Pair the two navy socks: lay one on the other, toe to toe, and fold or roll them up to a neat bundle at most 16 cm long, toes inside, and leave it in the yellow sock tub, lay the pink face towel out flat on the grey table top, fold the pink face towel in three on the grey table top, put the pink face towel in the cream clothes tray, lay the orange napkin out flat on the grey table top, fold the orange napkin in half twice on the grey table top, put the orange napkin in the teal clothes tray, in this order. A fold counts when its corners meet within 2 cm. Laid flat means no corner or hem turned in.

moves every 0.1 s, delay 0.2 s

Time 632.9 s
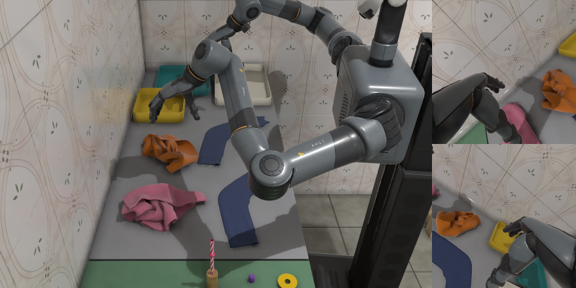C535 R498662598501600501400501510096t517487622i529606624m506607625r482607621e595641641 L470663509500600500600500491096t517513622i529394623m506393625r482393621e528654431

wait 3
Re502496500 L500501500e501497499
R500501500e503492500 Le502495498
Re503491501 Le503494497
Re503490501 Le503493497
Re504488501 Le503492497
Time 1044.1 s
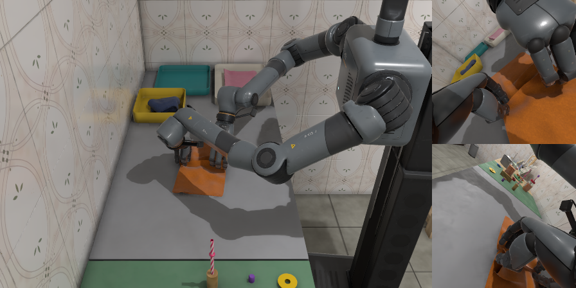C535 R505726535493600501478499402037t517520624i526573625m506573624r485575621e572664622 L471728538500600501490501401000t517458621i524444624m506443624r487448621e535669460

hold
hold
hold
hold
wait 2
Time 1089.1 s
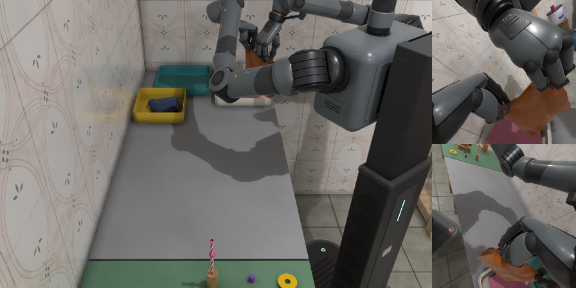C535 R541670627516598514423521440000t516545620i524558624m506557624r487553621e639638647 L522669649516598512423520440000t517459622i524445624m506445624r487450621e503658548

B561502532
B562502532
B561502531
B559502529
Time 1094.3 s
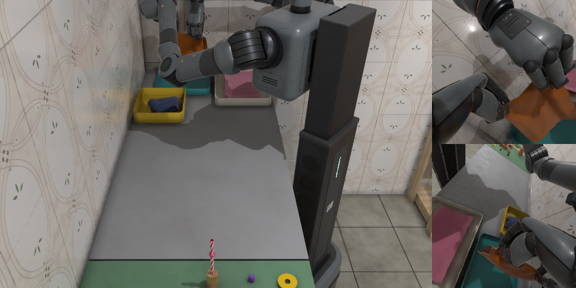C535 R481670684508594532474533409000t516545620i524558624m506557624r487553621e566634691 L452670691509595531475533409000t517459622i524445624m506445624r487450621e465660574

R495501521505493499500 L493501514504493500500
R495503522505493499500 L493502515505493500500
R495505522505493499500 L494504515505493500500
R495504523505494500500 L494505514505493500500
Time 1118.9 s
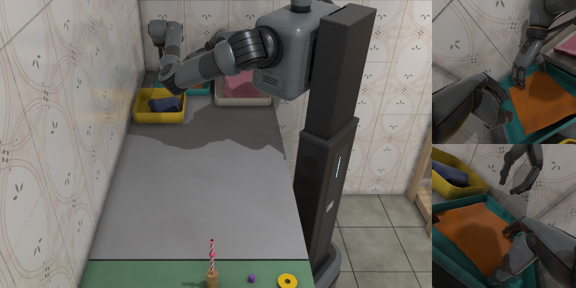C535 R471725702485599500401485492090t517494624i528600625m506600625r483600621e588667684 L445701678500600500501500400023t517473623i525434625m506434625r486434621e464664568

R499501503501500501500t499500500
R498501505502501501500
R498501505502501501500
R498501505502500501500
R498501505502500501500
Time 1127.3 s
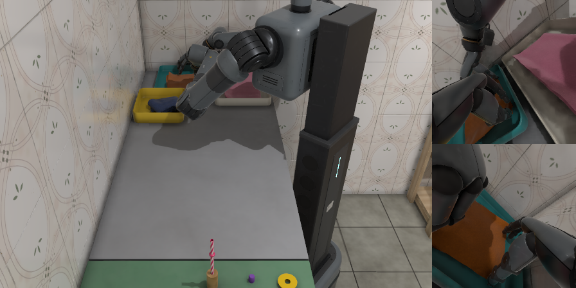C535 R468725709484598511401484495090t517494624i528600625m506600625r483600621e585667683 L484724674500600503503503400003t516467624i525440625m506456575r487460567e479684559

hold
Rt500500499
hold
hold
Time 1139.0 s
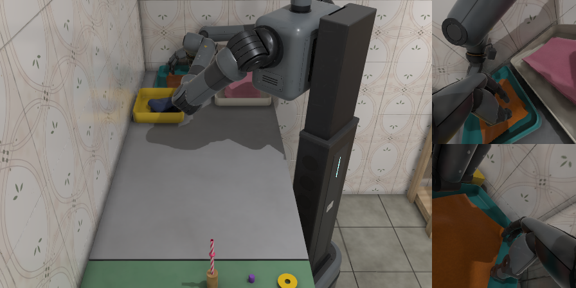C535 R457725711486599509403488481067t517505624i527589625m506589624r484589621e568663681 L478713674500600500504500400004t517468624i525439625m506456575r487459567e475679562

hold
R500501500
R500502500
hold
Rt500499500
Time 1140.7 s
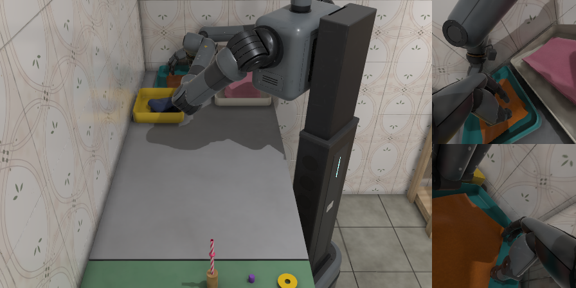C535 R456726711486599509402488481069t517504623i527589625m506589624r484589621e567663681 L478713674500600500504500400004t517468624i525439625m506456575r487459567e475679562

Ri501511498
Ri501507498
Ri501505499
Ri500504499
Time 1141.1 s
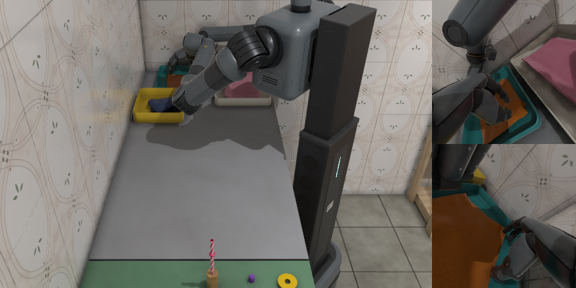C535 R456726711486599509402488481075t517504623i529603622m506589624r484589621e567663681 L478713674500600500504500400004t517468624i525439625m506456575r487459567e475679562

hold
Ri500503499
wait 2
R500501500500500499500i500502500
R500502500500500498500
R499502500500500497500i500502500
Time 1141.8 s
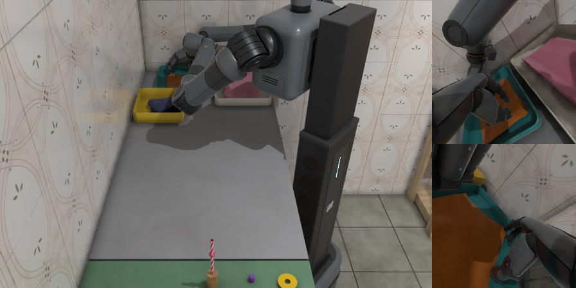C535 R457726711486599509402488481079t517504623i529609621m506589624r484589621e567663681 L478713674500600500504500400004t517468624i525439625m506456575r487459567e475679562

R499502500501500497500i500504499
R499501500501500497500i500504498
R500501500500500497500i500505498
R500501500500500498500
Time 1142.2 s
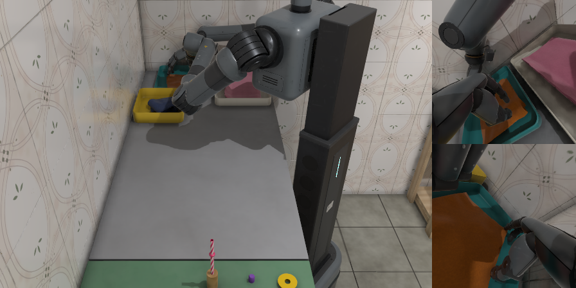C535 R456726711491599510402493481081t517504623i530614620m506589624r484589621e565662680 L478713674500600500504500400004t517468624i525439625m506456575r487459567e475679562

hold
hold
Ri500502498m500503500r500502500
Ri501506497m500513500r499510499
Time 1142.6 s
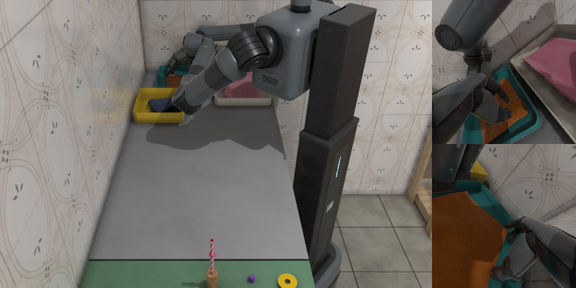C535 R456727711494599510402496481083t517504623i530618618m506589624r484589621e564662680 L478713674500600500504500400004t517468624i525439625m506456575r487459567e475679562

Ri501507496r499513498
Ri501509494m500513499r499513498
Rm500513498r499512497
Ri501505496m500513497r499512496
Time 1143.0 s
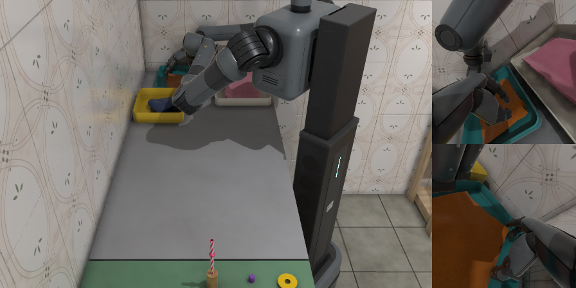C535 R456727711493599510402495481094t517504623i531625613m506604624r482603620e564662680 L478713674500600500504500400004t517468624i525439625m506456575r487459567e475679562

Rm500513497r499512496
Rm500513496r499512495
Ri501505496m500513495r499512494
Rm500512494r499512494
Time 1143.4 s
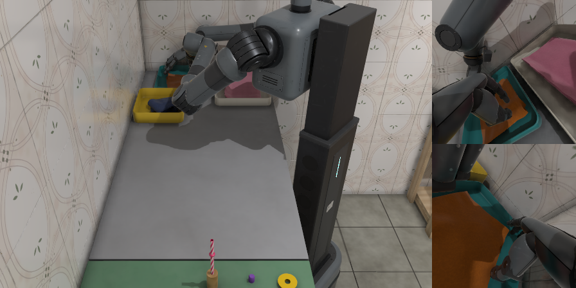C535 R456727711493599510402495481096t517504623i531628611m506621620r481618614e564662680 L478713674500600500504500400004t517468624i525439625m506456575r487459567e475679562

Ri501505496m500510495r499509495
Ri501504496m500507497r499506497
Ri501504496m500504499r500505497
R500499500i501504496m500504499
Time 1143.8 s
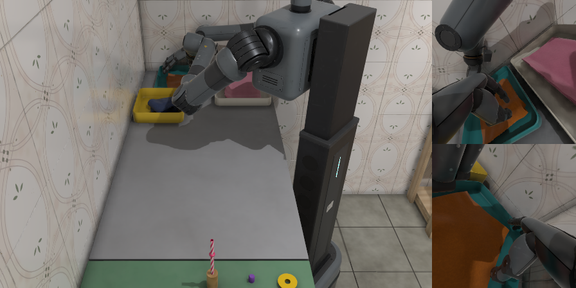C535 R456727711493599510402495481096t517504623i532632608m506633615r480630609e564662680 L478713674500600500504500400004t517468624i525439625m506456575r487459567e475679562

R500494500m500504499r500504498 L498498500
R500489500500500502500m500504498r500503498 L496496500
R500486500i501504496m500504498r500503498 L496495501
R501487501500500502500i501504496m500504498r500503498 L497495501
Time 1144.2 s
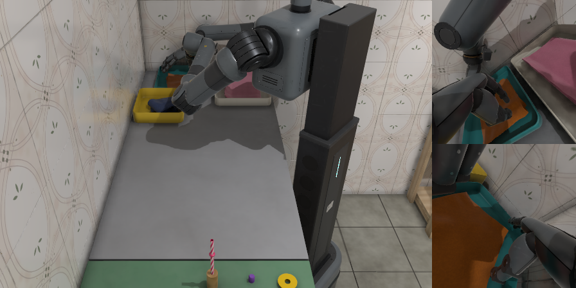C535 R456724711492599510402494481096t517503623i532634607m506638613r479634606e565661681 L477712674500600499504500400004t517468624i525439625m506456575r487459567e475679562

R500491500t500502499 L498497500
Ri501504496m500503498r500502499
Ri500504496m500504498
hold
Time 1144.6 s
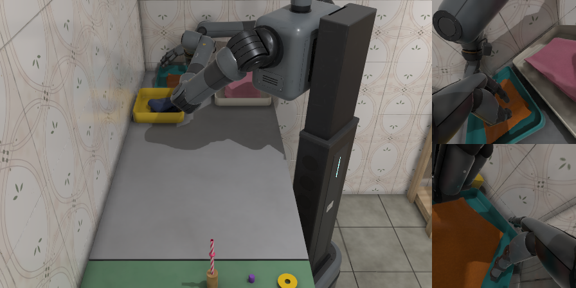C535 R456720711491599510402493481096t517504624i532636604m506642611r479637604e567661682 L476711674500600499504500400004t517468624i525439625m506456575r487459567e474678562

R501499500t500509501i498481514m500474514r503473515 L499500500t500502500i500498500
R502498501t500504501i495449523m500446517r505448517 L496498501500499500500t500508500i501492500
R503497501500501501500t500497500i495456519m500458511r504459513 L492496502t500513500i501487500
R505496501500501502500t501492500i498477507m500477501r502483503 L487496503500498501500t500517500i502484500
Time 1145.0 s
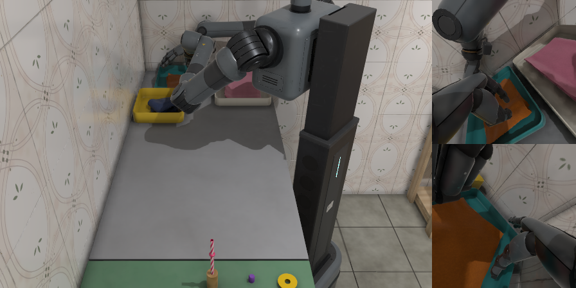C535 R457720711491599510402493481093t517509624i530618618m506619623r481612618e567661682 L476711674500600500505500400007t517470624i525437625m506456575r487459567e474678562

R506494501500501502500m500495499 L483496503500497502500t500518500i502483500
R507494501500501502500t500494499i500502500 L479495503500497502500t500518500i502483500
R507494501500501503500t499495498 L477496504500497502500
R506496500500501503500 L478497506501497502500
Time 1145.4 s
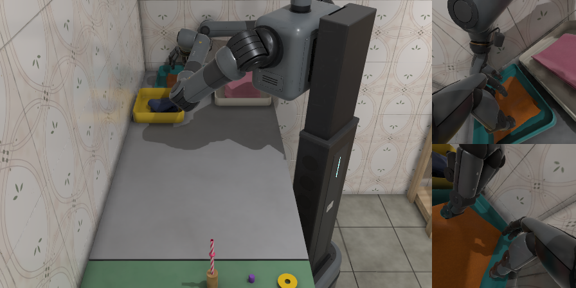C535 R459718712488599510402490483077t517502625i528595625m506595625r483595621e572661684 L468709676498600499508499400038t517491624i527416625m506456575r487459567e472676564

R506496501500501503500t500498499 L478497507501497502500
R505499501 L479499508500497502500
R505499501499500502500 L479500509500497502500
R504500500 L479501512500496501500
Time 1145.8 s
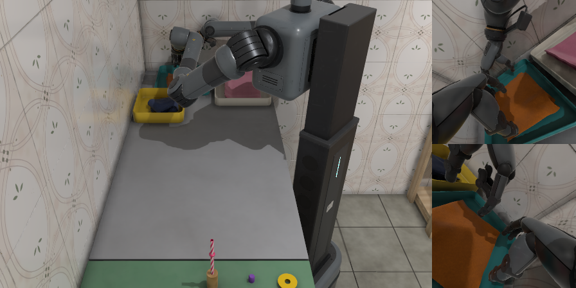C535 R461716712484598511402486484080t517499624i528595625m506595625r483595621e576662684 L459708679495600500513500401048t517498624i527410625m506456575r487459567e471673567

R504502500 L479503515500496501500
R503502500 L480504518500496502500
R504502500 L480506519500496502500
R504502500 L482507520500496502500
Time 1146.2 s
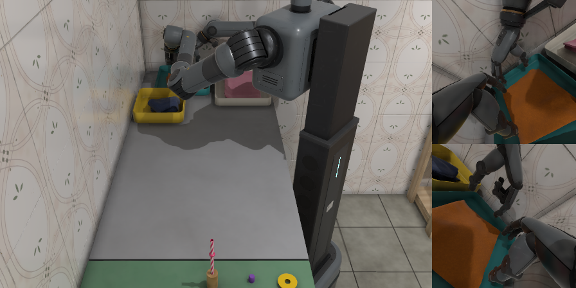C535 R463717712483598510402485484080t517498624i528595625m506595625r483595621e578663685 L450709685494600499518500402048t517498624i527410625m506456575r487459567e472669574

R503503500 L484509519500496502500
R502503500 L487510515500496502500
R502503499 L491511510500496502500
R501503499 L495513505501497502500
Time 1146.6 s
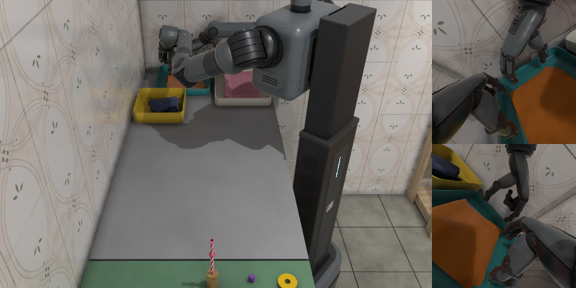C535 R464718712483598510402485484080t517498624i528595625m506595625r483595621e579663685 L442713692492600497524499403048t517498624i527410625m506456575r487459567e475663584

R501503499 L499514502
R500503499 L500513500
R500502500 L500510499
L500506499
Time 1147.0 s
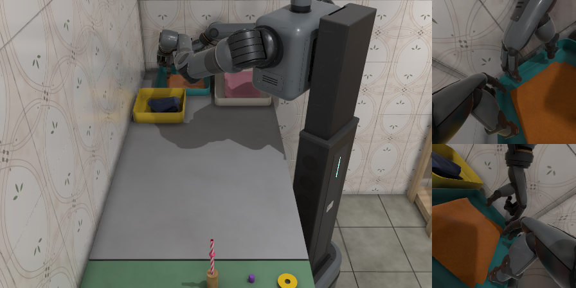C535 R465720712483598510402485484080t517498624i528595625m506595625r483595621e580664684 L441718694490600498527500404048t517498624i527410625m506456575r487459567e478663587

R500500500
hold
L500500500
hold
hold
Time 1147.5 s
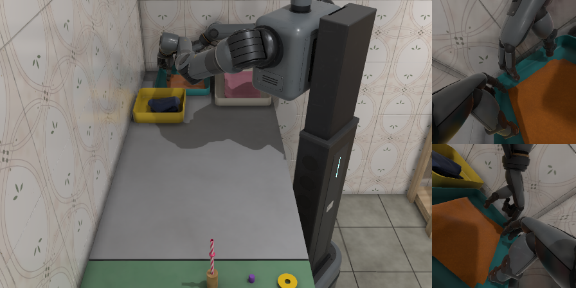C535 R465720712483598510402485484080t517498624i528595625m506595625r483595621e580664684 L441720694490600498527501404048t517498624i527410625m506456575r487459567e478663587

R500502500 L500503501
R499504499 L500506501
R499506499 L499507501
R499506500 L499507501
R500506500 L500508501
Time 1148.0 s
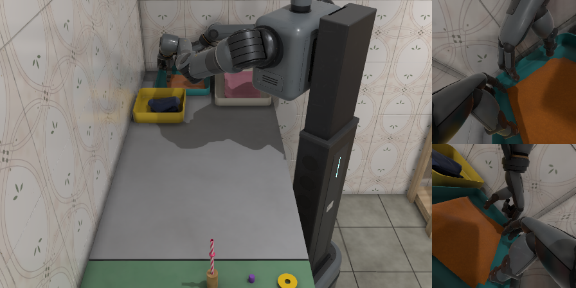C535 R464721712483598510402485484080t517498624i528595625m506595625r483595621e579665684 L441722694490600498527501404048t517498624i527410625m506456575r487459567e479663588

R500505500 L500507500
R500503500 L500504499
hold
L500500500
